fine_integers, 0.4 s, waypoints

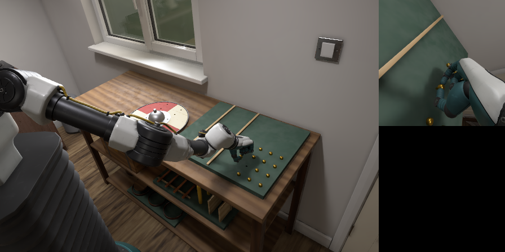R 225 -756 54, -9 -20 -98, 78 -62 6, 2, tips 18 33 106, 19 57 108, 6 44 65, -9 41 57, -21 40 52. Base. Camera -532 -626 814, 79 7 -60, 0 -99 -11
22494,-75647,5417,26949,12959,-2461,233,1841,3323,10636,1933,5725,10822,643,4386,6457,-947,4076,5730,-2135,4033,5244,0,0,0

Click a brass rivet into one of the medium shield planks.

28331,-67478,6457,26122,14443,-2404,0,1784,3554,10437,1949,5168,10514,642,4434,6349,-1058,4235,5623,-2135,4131,5150,-1,-24,-1
